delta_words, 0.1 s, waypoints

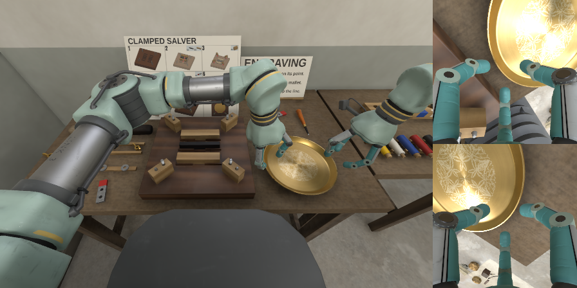R 359 415 320, -26 97 0, 97 26 1, 49, tips 0 -33 147, 28 16 147, -28 17 147. L 148 415 317, 26 97 0, 97 -26 1, 49, tips 0 33 147, 28 -16 146, -28 -16 146. Base. Head 0 49. Camera 1288, 0 75 66, 100 0 0

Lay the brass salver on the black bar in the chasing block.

R left 1 down 27 near 1 tipaway 0 close 1t500500500i500500500m501500499 L left 1 down 28 tipaway 0 close 1t500500500i498500499m500500500 B500500500 E501500
